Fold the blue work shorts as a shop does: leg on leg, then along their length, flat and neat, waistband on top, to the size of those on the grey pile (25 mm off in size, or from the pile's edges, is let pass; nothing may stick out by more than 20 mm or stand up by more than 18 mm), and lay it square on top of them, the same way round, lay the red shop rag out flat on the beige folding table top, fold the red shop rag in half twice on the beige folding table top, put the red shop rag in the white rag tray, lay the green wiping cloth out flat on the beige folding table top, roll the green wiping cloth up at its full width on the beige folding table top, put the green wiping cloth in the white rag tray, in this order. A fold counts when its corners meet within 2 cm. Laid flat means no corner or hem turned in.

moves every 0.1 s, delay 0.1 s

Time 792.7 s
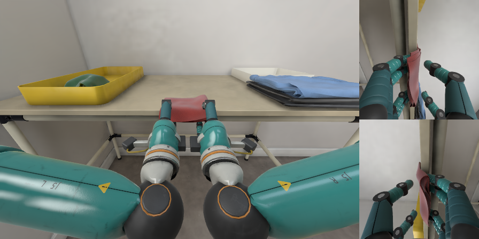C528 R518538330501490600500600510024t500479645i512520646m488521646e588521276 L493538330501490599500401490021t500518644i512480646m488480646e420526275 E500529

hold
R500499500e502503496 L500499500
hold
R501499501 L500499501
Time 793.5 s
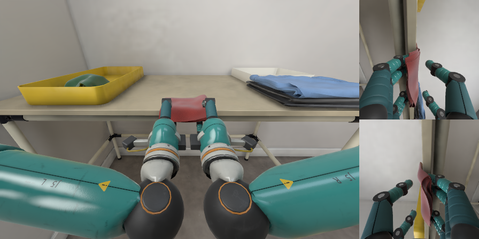C528 R518537330501490600500600510026t500478645i512521647m488522647e588522275 L493537331501490599500401490026t500522645i512479646m488479646e420526275 E500529

R500499501 L501498500
R499499501
hold
R500499500
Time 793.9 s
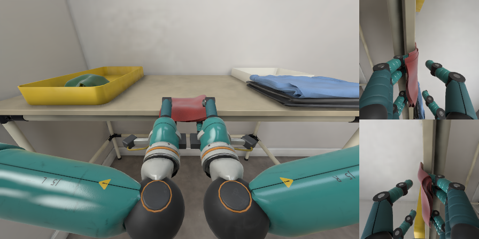C528 R518537330501490600500600510026t500478645i512521647m488522647e588522275 L494537331501490599500401490026t500522645i512479646m488479646e420525276 E500529

hold
hold
Rt500503500i500496500m500496500
Rt500505500i500494500m500494500
Rt500505500i500494500m500494500
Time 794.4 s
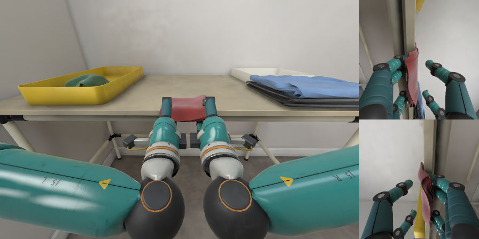C528 R518536330501490600500600510025t500479645i512521647m488521647e588521275 L494537331501490599500401490026t500522645i512479646m488479646e420525276 E500529

Rt500505500i500494500m500494500
Rt500505500i500494500m500494500
Rt500505500i500494499m500494499
Rt500505500i500494499m500494499
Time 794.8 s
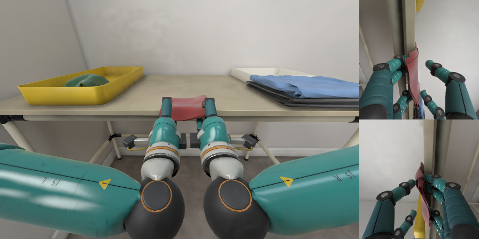C528 R518536330501490600500600510012t500485645i512514647m488514647e588521275 L494537331501490599500401490026t500522645i512479646m488479646e420525276 E500529

Rt500505500i500494500m500494500
Rt500505500i500495500m500495500
Rt500506500i500494500m500495500
Rt500507499i500493499m500493499
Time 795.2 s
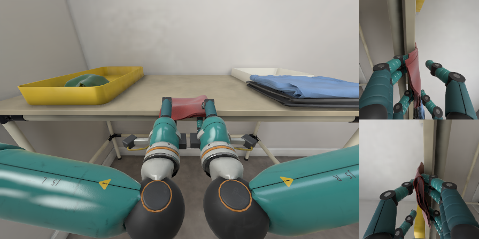C528 R518536330501490600500600510003t500489646i512509648m488509647e588521275 L494537331501490599500401490026t500522645i512479646m488479646e420525276 E500529

Rt500502499i500492499m500493499
Ri500495498m500492499
Rt500509496i500492496m500494497
Rt500514495i500490496m500492496
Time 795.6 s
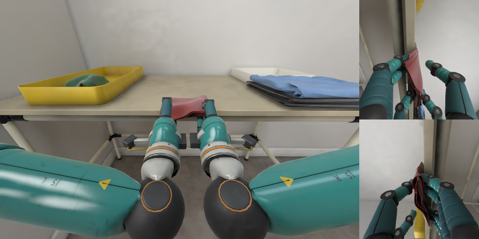C528 R518536330501490600500600510002t500487647i512507649m488506648e588522275 L494537331501490599500401490026t500522645i512479646m488479646e420525276 E500529

Rt500518492i500488494m500490494
Rt500517493
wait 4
Lt500495500i500504500m500504500
hold
L500499501t500495500i500504500m500505500
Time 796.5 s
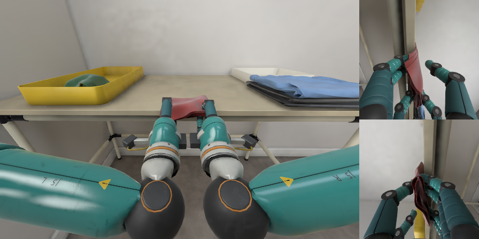C528 R518536330501490600500600510001t500490647i512508648m488507647e588521275 L494537331501490599500401490022t500520646i512481646m488480646e420525276 E500529

Lt500495500i500504500m500505500
L499500500t500496500i500504500m500504500
Li500504500m500504500
Lt500497499
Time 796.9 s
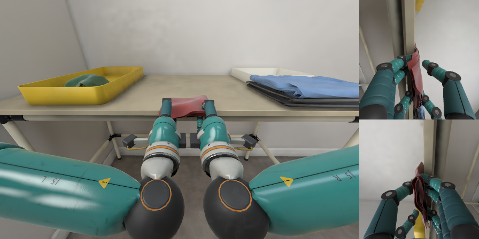C528 R518536330501490600500600510001t500490647i512508648m488507647e588521275 L493537331501490599500401490012t500514645i512485646m488486646e420525276 E500529

Lt500499500i500501500m500501500
Lt500497499i500502499m500502499
Lt500501500i500501500m500501500
L500499500
Lt500501501
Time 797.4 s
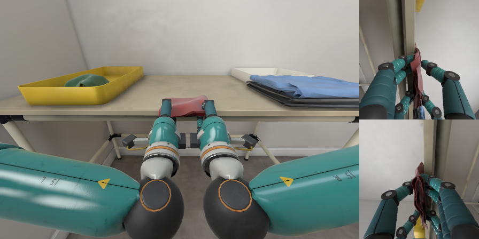C528 R518536330501490600500600510001t500490647i512508648m488507647e588521275 L493537331501490599500401490007t500512645i512488646m488488646e420525276 E500529

L500499500
L500499500
hold
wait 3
L501500499502500502500t500506500i500494500m500494500
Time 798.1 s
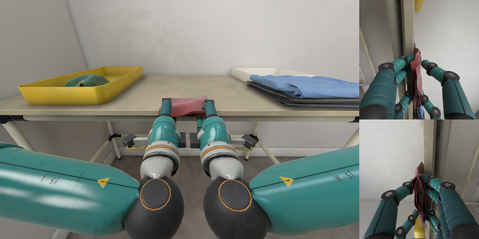C528 R518536330501490600500600510001t500490647i512508648m488507647e588521275 L493536331501490599500401490008t500513646i512488646m488488646e420525276 E500529

L500501499504501503500
L500501499506502505500
L500501500508502507500
L500501500509502508500
